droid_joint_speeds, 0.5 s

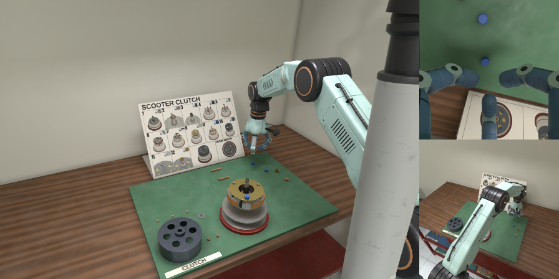R joints 10 47 64 1 62 -88, 613 -108 86, -1 0 -100, 21 98 0, 26, tips 0 -21 132, 18 11 133, -18 11 133. Torso joints 280. Base. Camera -172 471 654, 79 -38 -48, -42 -91 1

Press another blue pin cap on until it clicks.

[0.01, 0.12, -0.07, 0.00, -0.04, -0.01, 0.82, 0.000, 0.000, 0.000, 0.000, 0.000, 0.000, 0.000, 0.000, 0.000, 0.000, 0.000, 0.000, 0.000]
